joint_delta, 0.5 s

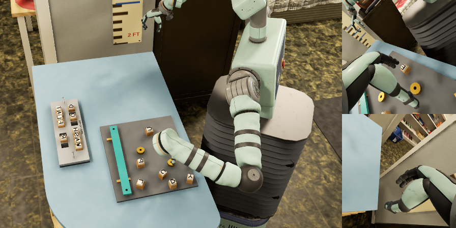R joints 93 70 -70 117 89 -90 100, 541 -171 163, -1 1 -100, 100 0 -1, 47, tips 12 10 104, 17 70 105, 4 69 105. L joints -26 61 45 122 153 -116 -22, 247 408 89, -10 -8 -99, -28 96 -5, 81, tips 13 10 103, 18 -89 104, 3 -90 105. Torso joints 182. Base. Camera 41 1379 1308, 16 -67 -72, -95 -31 8

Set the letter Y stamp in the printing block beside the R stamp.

R492495497495490505498499t500500500i500499500m500500500 L304455629505545491305500 T505 B500500500
